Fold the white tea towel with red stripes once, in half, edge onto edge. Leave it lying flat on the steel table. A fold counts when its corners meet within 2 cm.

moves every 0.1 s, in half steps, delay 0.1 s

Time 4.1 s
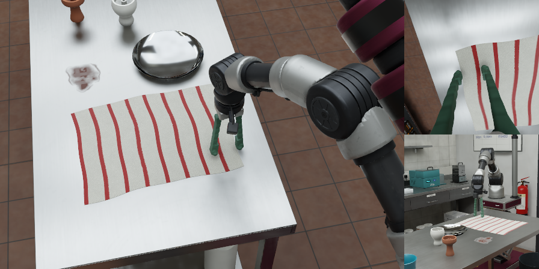C551 R517784467500600500404500471050e563673403

R501502497
R501504497
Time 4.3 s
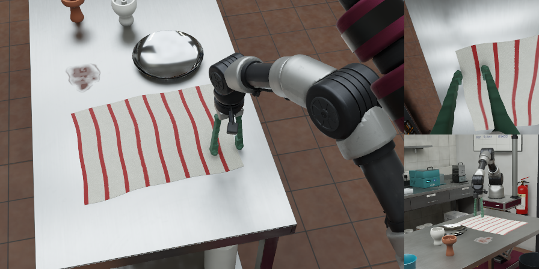C551 R517784467500600500404500471050e563673403

R501504497
hold
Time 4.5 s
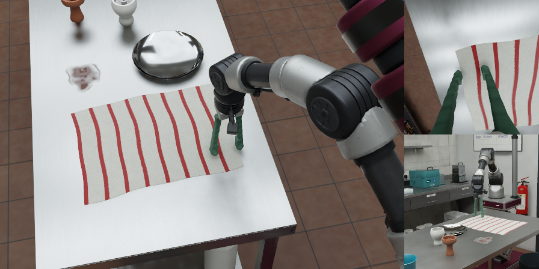C551 R517784467500600500404500471050e563673404

hold
R501504497499500498490
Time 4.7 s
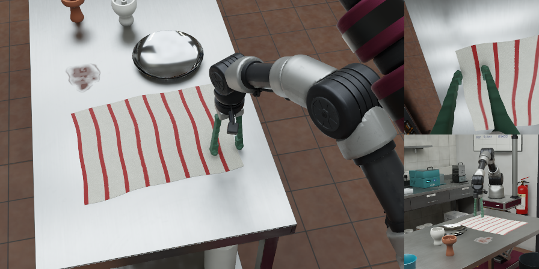C551 R517784467500600500404500471050e563673404

R501506497499500498490
R501506497500500500490
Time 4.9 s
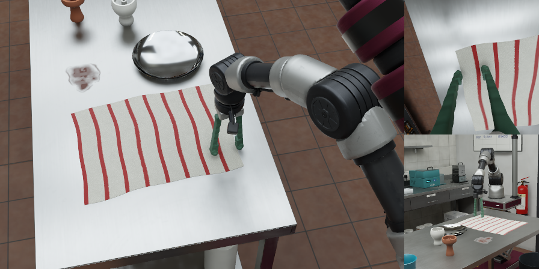C551 R517784467500600500404500471049e563673404

R503506496500500500490
R503506496501500497490
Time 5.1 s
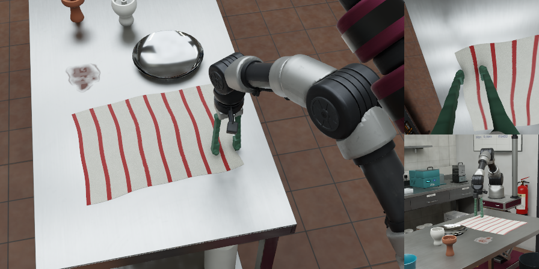C551 R516784467499600500404499471039e564673404

R503506496501500497490
R503506496499500498490
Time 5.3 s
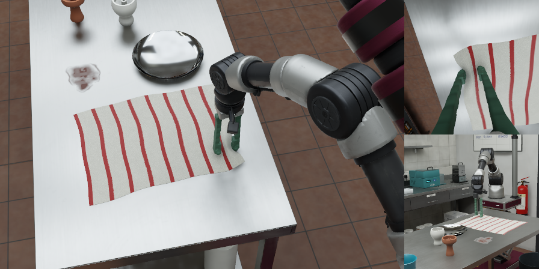C551 R517784467499600500404499471029e563673404

R503506496499500498490
R503506496499500498490
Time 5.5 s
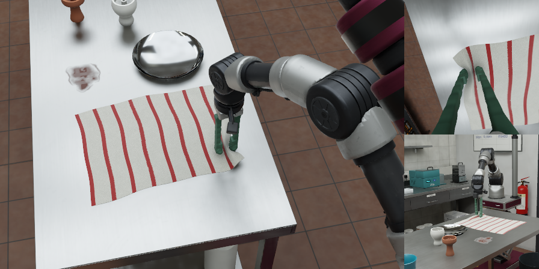C551 R516784467499600500404499471020e563673404

R503506496501500497494
R503506496502500499495
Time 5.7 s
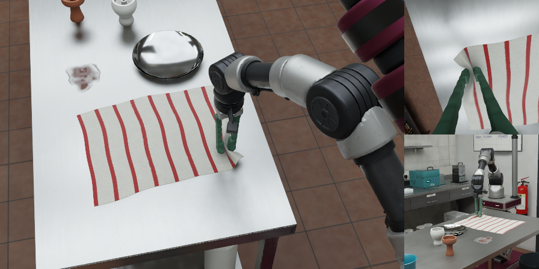C551 R516784467499600500404499471010e563673404

R503506496500500500500
hold
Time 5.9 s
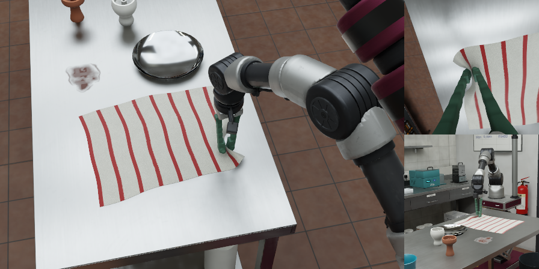C551 R517784467499600500404499471002e563673404

hold
hold
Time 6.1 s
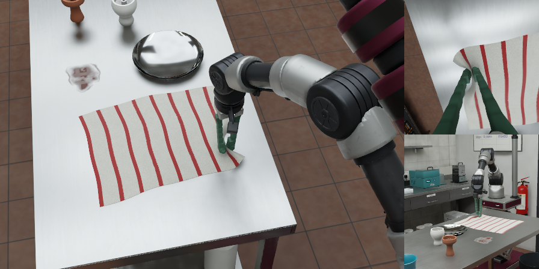C551 R517784467499600500404499471002e563673404

hold
hold
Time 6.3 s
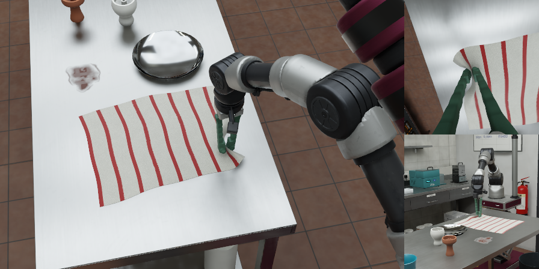C551 R517784467499600500404499471002e563673404

hold
hold
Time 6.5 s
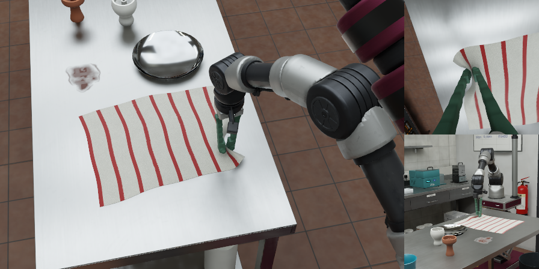C551 R517784467499600500404499471002e563673404

hold
hold
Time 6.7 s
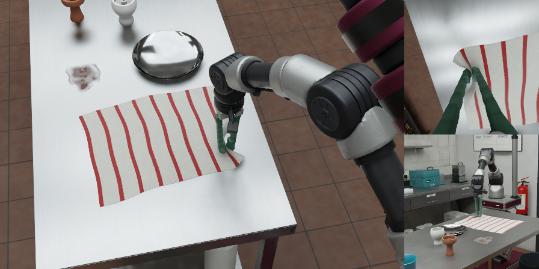C551 R517784467499600500404499471002e563673404

hold
hold
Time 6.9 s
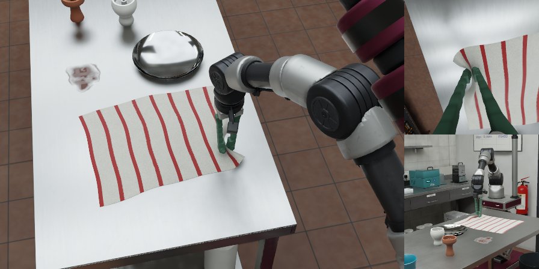C551 R517784467499600500404499471002e563673404

hold
hold
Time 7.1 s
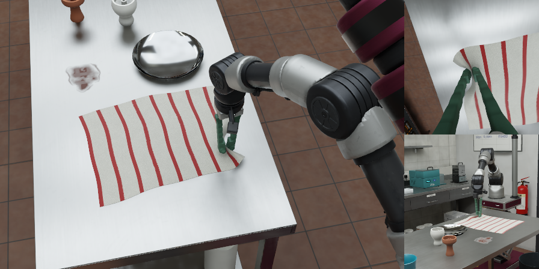C551 R517784467499600500404499471002e563673404

hold
hold
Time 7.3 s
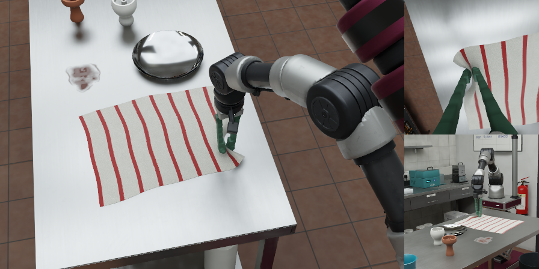C551 R517784467499600500404499471002e563673404

hold
hold
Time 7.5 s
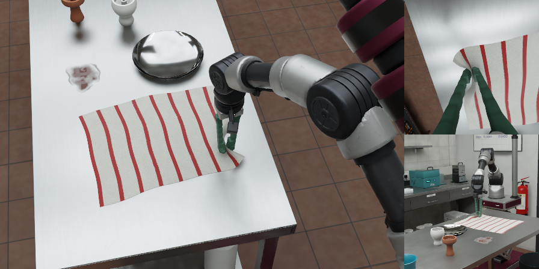C551 R517784467499600500404499471002e563673404

hold
hold
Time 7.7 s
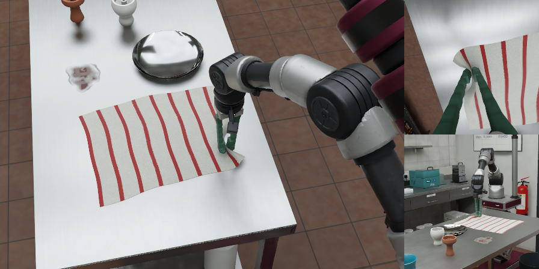C551 R517784467499600500404499471002e563673404

hold
hold
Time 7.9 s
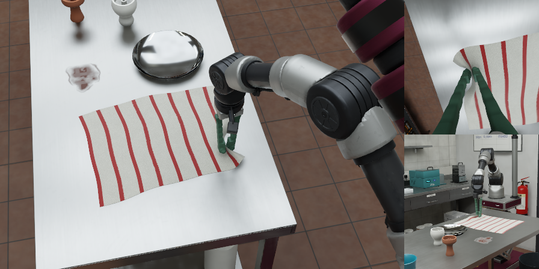C551 R517784467499600500404499471002e563673404

hold
hold
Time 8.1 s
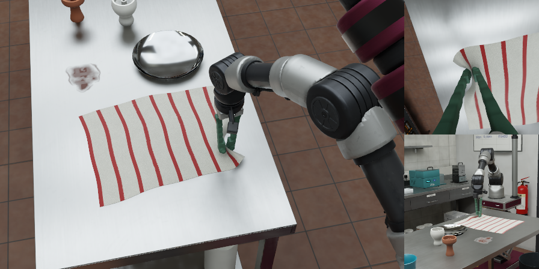C551 R517784467499600500404499471002e563673404

hold
hold
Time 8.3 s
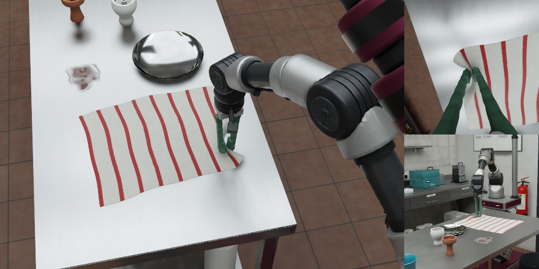C551 R517784467499600500404499471002e563673404

hold
hold
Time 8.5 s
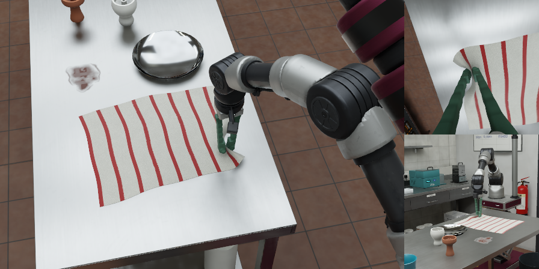C551 R517784467499600500404499471002e563673404

hold
hold
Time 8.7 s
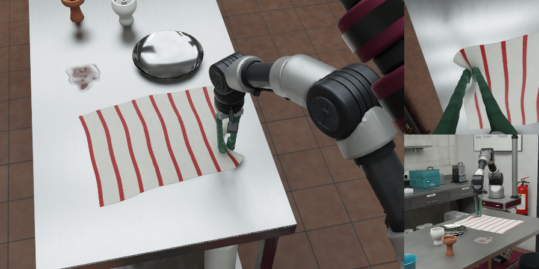C551 R517784467499600500404499471002e563673404

hold
hold
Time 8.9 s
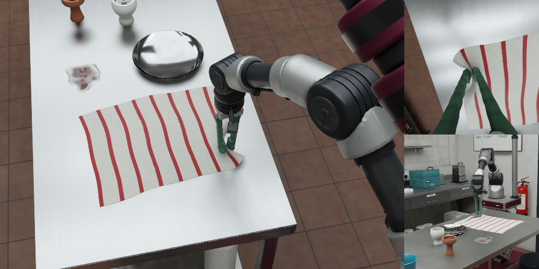C551 R517784467499600500404499471002e563673404

hold
hold
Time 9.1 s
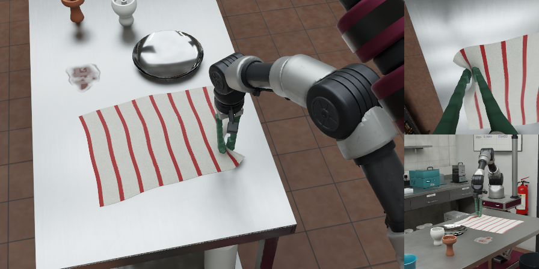C551 R517784467499600500404499471002e563673404

hold
hold
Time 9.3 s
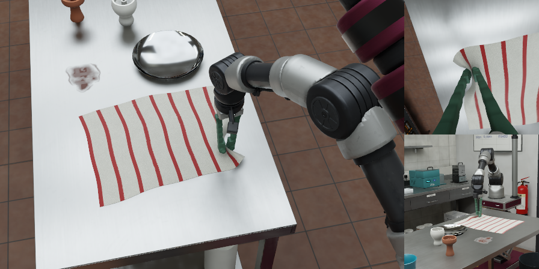C551 R517784467499600500404499471002e563673404

hold
hold
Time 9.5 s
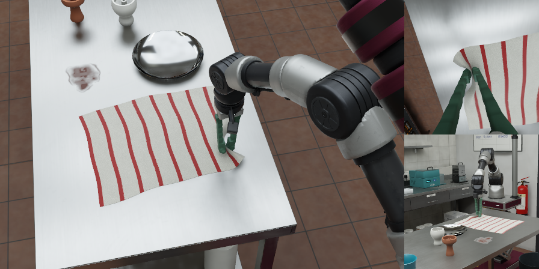C551 R517784467499600500404499471002e563673404

hold
hold
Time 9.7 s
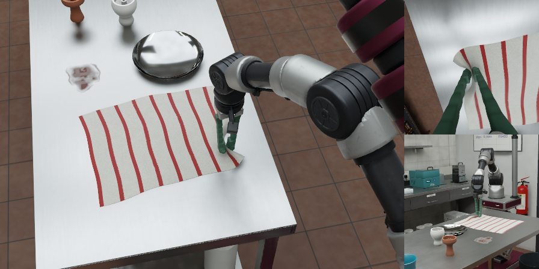C551 R517784467499600500404499471002e563673404

hold
R497492495
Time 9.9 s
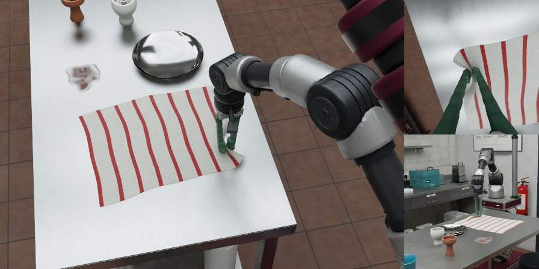C551 R517784467499600500404499471002e563673404

R489466492
R470448488
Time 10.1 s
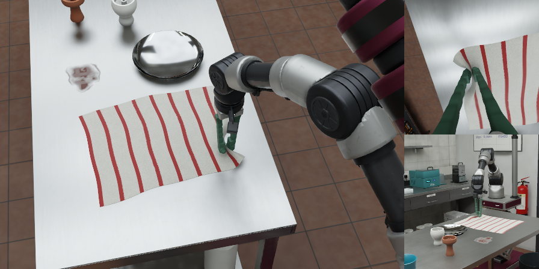C551 R516783467500600500404499471002e563673404

R447446481501500502500
R429462476499500503500
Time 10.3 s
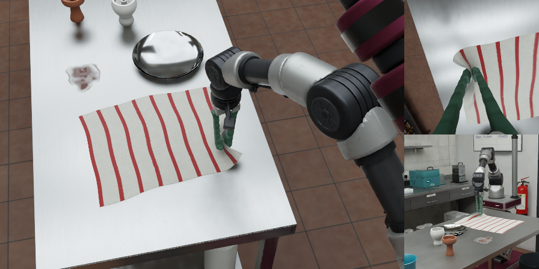C551 R513778466500600500404500471002e563672402

R418478472497500504500
R418490472498500505500
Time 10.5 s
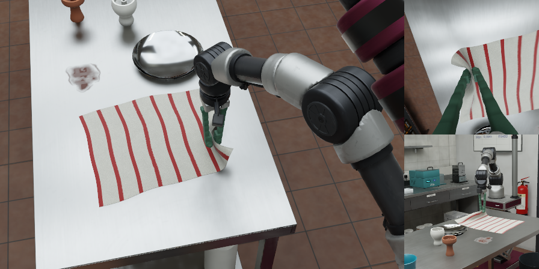C551 R506773464499600499404498471002e560672400

R420494471
R419496469498500505500
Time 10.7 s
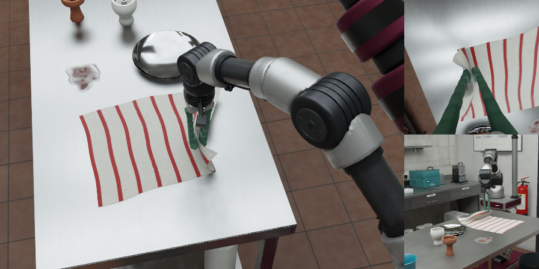C551 R496772461497600498404497471002e556675400

R418498468499500507500
R423494468499500507500
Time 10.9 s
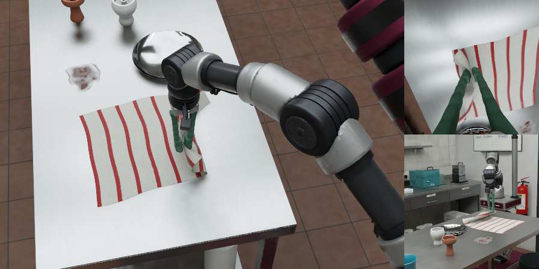C551 R487772458496600498404495471002e551679399

R423484463499500507500
R432472463499500507500
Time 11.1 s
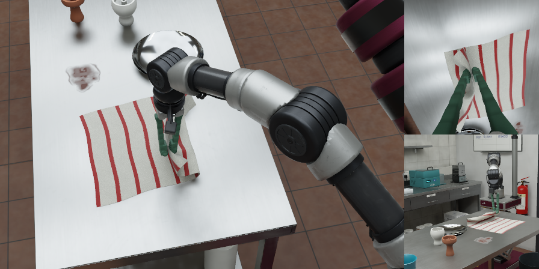C551 R478771455493600497405493471002e547683398

R444458465497500508500
R457452469497500508500
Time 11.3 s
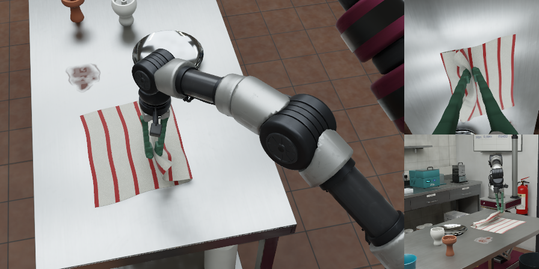C551 R470769452491600496405491471002e544686397

R475460479501500506500
R488474484500500504500
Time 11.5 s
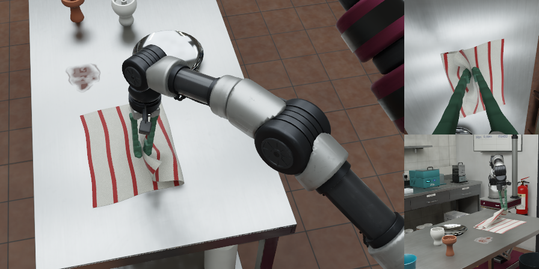C551 R465763449489599495405488471002e542688396

R497488488
hold
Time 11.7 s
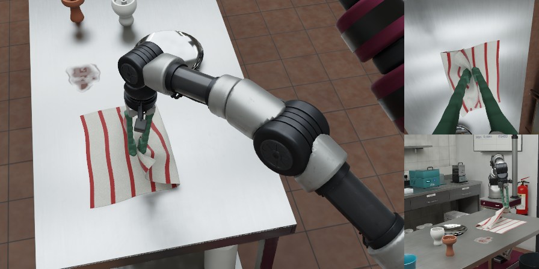C551 R463760447487599495405486471002e541688395

R504500494
hold
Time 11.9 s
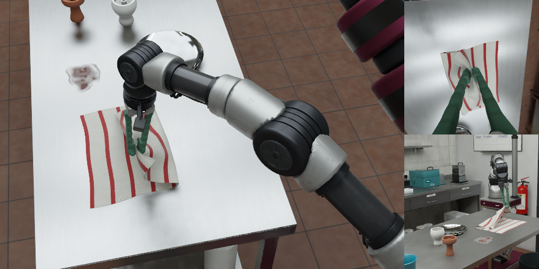C551 R463760447487599495405486471002e541688395

hold
hold
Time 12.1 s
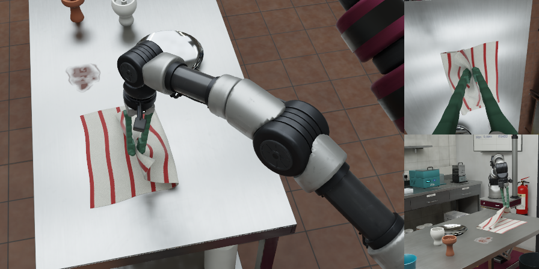C551 R463760447487599495405486471002e541688395

hold
hold
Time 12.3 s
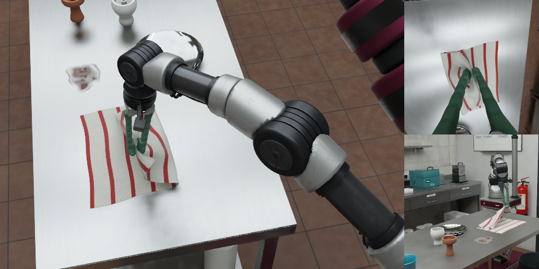C551 R463760447487599495405486471002e541688395

hold
hold
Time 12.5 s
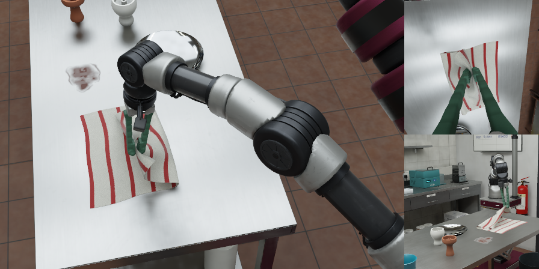C551 R463760447487599495405486471002e541688395

hold
hold
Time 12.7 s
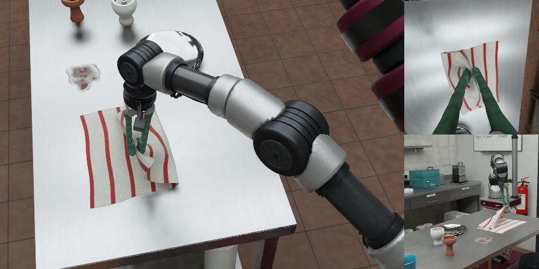C551 R463760447487599495405486471002e541688395

hold
hold
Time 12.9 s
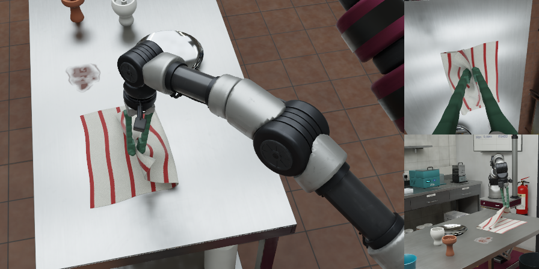C551 R463760447487599495405486471002e541688395

hold
hold
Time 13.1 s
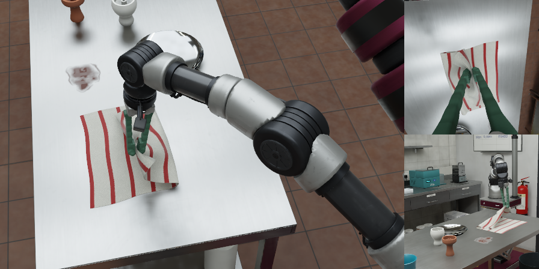C551 R463760447487599495405486471002e541688395

hold
hold
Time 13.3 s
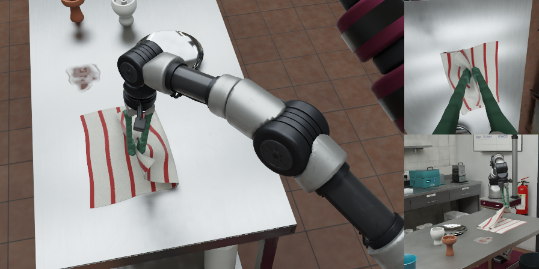C551 R463760447487599495405486471002e541688395

hold
hold
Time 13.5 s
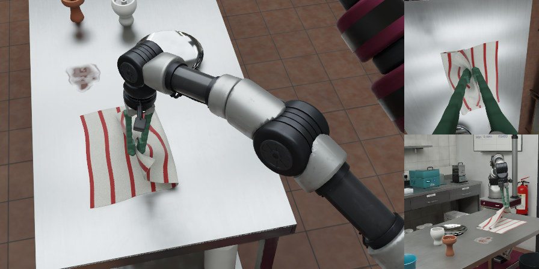C551 R463760447487599495405486471002e541688395

hold
hold
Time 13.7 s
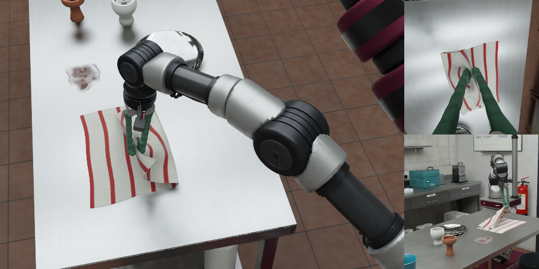C551 R463760447487599495405486471002e541688395

hold
hold
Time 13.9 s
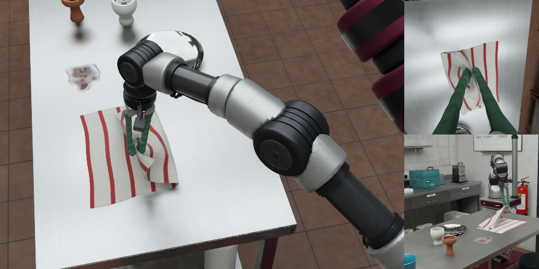C551 R463760447487599495405486471002e541688395

hold
hold
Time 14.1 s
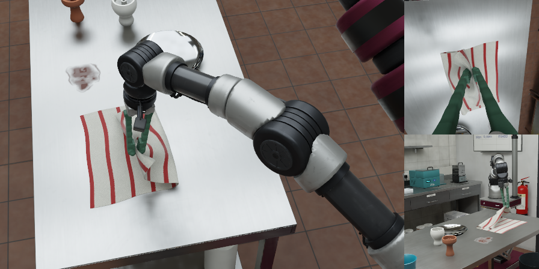C551 R463760447487599495405486471002e541688395

hold
hold
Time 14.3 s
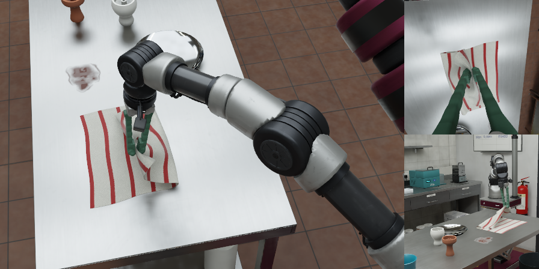C551 R463760447487599495405486471002e541688395

hold
hold
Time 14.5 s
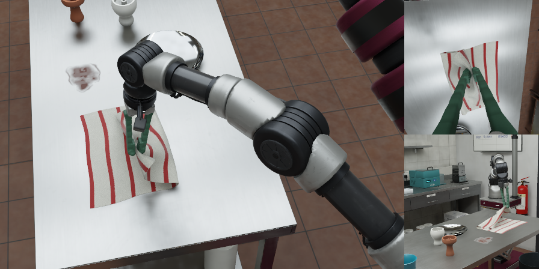C551 R463760447487599495405486471002e541688395

hold
hold
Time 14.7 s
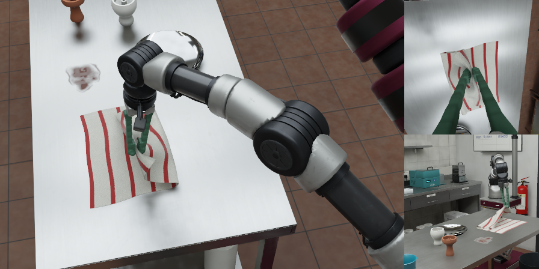C551 R463760447487599495405486471002e541688395

hold
hold
